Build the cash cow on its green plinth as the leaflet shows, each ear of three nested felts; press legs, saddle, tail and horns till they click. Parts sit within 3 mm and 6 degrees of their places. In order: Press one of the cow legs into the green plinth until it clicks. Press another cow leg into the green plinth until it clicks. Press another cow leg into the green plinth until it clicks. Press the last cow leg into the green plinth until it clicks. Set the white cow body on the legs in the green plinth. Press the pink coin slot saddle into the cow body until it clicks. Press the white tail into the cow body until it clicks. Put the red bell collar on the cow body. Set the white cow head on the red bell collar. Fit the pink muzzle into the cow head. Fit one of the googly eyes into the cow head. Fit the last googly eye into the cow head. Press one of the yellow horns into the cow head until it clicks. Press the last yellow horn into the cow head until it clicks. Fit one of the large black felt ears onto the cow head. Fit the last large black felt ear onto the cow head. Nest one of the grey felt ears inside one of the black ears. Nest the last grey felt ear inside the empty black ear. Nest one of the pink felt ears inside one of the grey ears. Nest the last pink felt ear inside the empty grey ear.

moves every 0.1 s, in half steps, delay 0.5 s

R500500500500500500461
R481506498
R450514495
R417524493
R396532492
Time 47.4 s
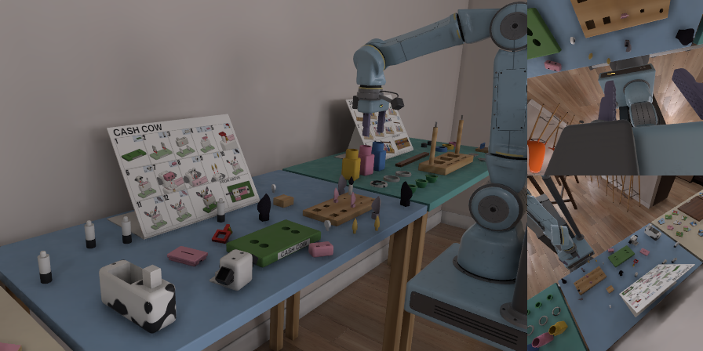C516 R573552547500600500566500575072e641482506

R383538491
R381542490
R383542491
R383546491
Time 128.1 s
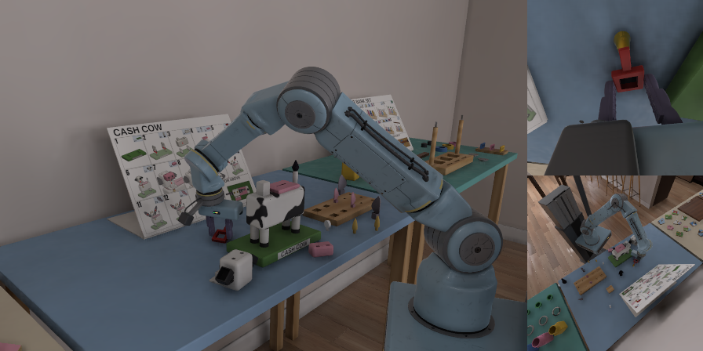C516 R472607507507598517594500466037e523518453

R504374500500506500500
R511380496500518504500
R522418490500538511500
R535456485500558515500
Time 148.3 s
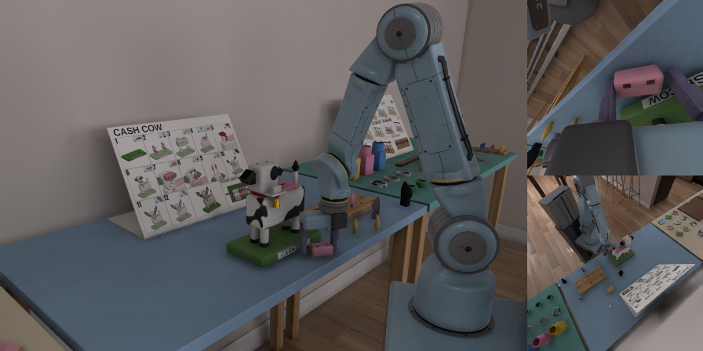C516 R543611490501600500404501471065e568488462

hold
hold
R500500500500500500490
hold
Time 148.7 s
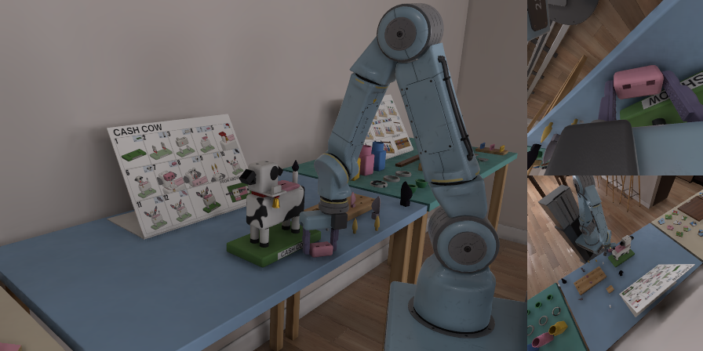C516 R543611490500600500404500471054e569488463

hold
hold
hold
R498464499
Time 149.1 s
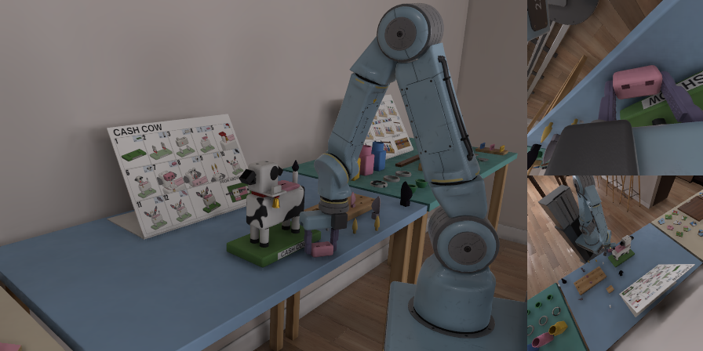C516 R543611490500600500404500471053e569488463

R498422499
R503392499
R501374503
R502364501
R500362500
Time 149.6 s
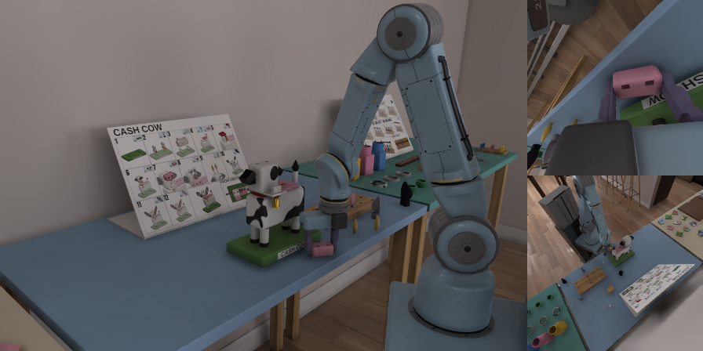C516 R543611490500600499404500471053e572487461

R500362500
R498368499499504497500
R487388494499524497500
R475410491499546497500
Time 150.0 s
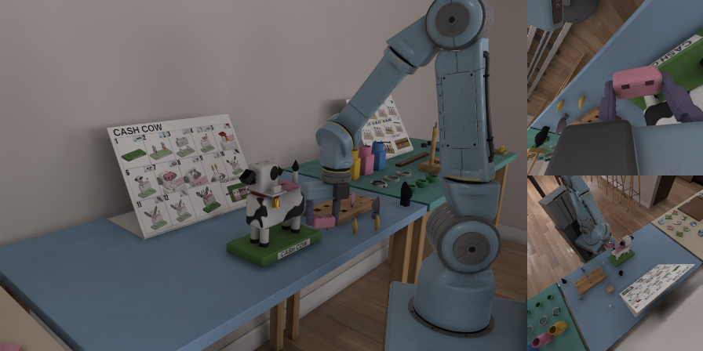C516 R543586490499600500404499471053e599482456

R468446488501560498500
R465476486500568500500
R463492485500574500500
R462498487500574500500
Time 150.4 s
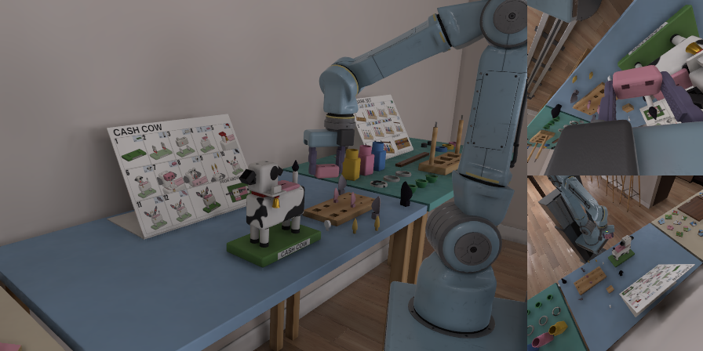C516 R543557490500600500403499474053e613483454

R462500487500572500500
R463500485500572500500
R465500486500572500500
R465502486500572500500
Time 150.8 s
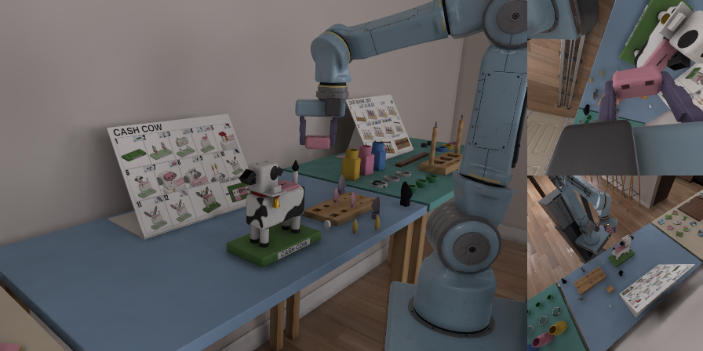C516 R535546487500600500404500529053e608482453

R462502487500574500500
R465500486500572500500
R465500486500574500500
R465500486500574500500
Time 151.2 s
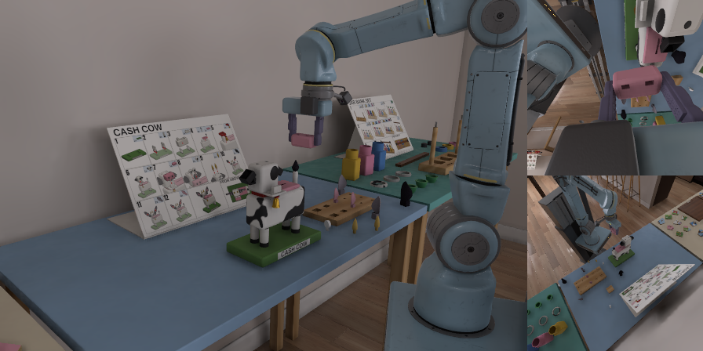C516 R528546485500600500428500570053e601482453

R464500488500572500500
R464502488500572500500
R463506485500572500500
R465518486500572500500
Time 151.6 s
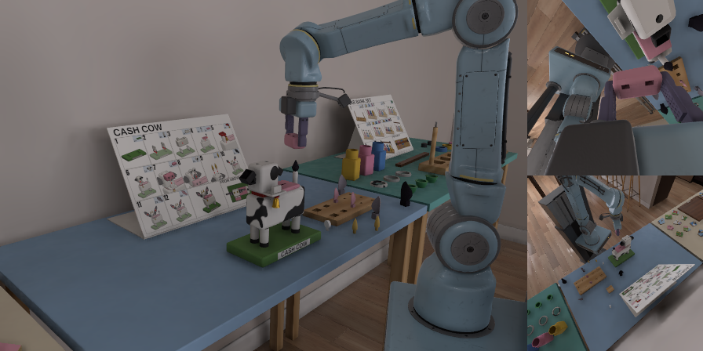C516 R520546482500600500476500597053e595482454

R469548490502562501500
R477574492500548500500
R487576494500526500500
R496562498
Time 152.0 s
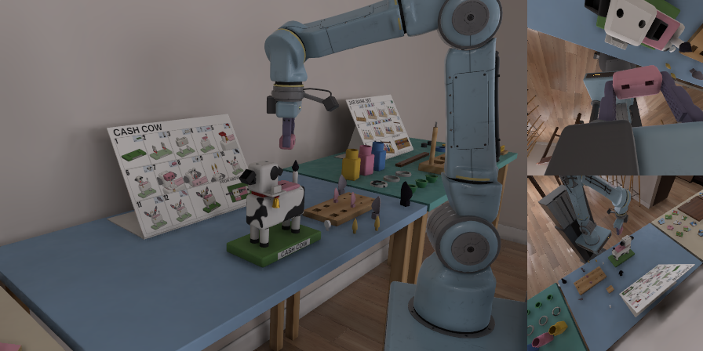C516 R512547479501600500531500595053e588483454

R500536500
hold
hold
hold
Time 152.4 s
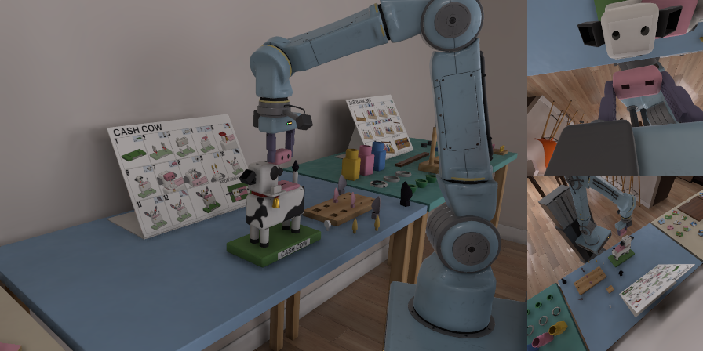C516 R506559477501600500567500574053e580484455

R500500500500502500500
hold
hold
hold
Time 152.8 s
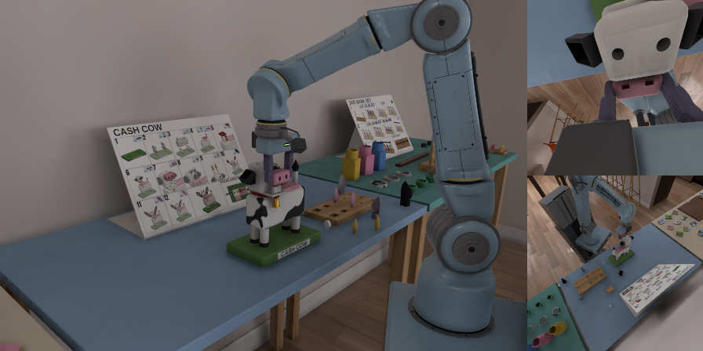C516 R506565476501600500568500574053e579484455

hold
R498508505
R496514509
R495516506
